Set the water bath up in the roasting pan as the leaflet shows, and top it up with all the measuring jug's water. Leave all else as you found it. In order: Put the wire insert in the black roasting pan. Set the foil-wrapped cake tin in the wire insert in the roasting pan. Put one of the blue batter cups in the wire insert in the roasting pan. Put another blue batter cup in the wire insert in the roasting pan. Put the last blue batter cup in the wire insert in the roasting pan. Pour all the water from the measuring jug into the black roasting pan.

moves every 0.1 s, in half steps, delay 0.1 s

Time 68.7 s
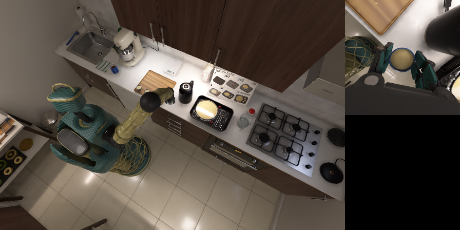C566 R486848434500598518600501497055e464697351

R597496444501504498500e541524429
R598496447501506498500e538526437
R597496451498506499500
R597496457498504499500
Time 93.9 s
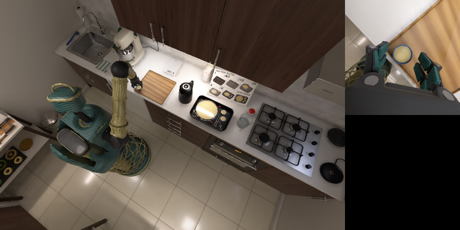C566 R395865494499598517600500508075e408708423

R499532504
R499518502
R500508500
R500502500
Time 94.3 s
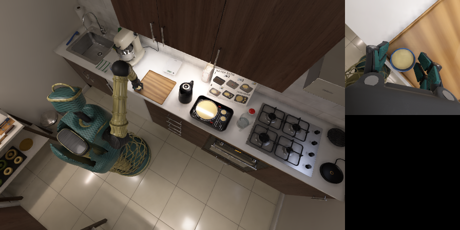C566 R395871495499598517600500508075e407711426

hold
R500500500500500500476
hold
hold
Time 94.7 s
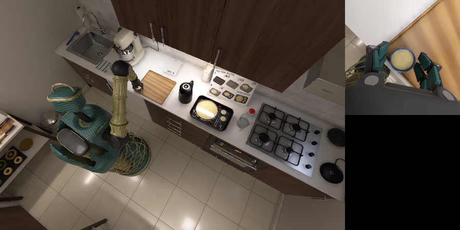C566 R395871495499598517600500508065e407711426

hold
hold
R497500501500500500493
R497500501500500500504
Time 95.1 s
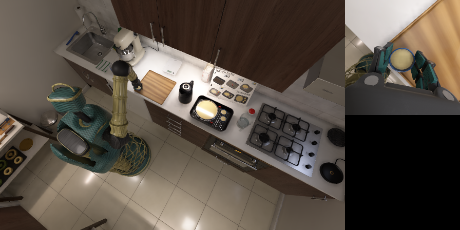C566 R395871495499598517600500508056e407711426

R500500500
hold
hold
hold
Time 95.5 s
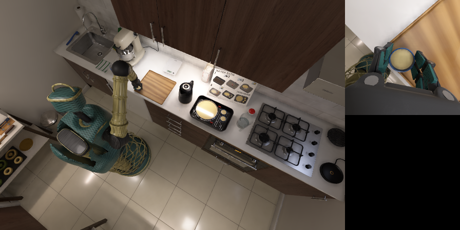C566 R395871495499598517600500508056e407711426

hold
hold
R500496500
R501488498
